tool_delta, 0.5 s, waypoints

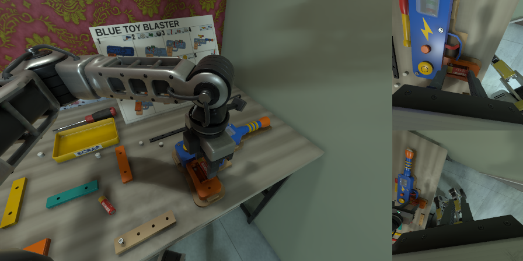R 322 94 138, 0 100 0, 89 0 -46, 15. L 22 322 212, 0 100 0, 45 0 -89, 48. Base. Head 12 45. Camera 381, 0 71 71, 100 0 0

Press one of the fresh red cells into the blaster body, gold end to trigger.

R500500500 L501501502500500500495 B500500500
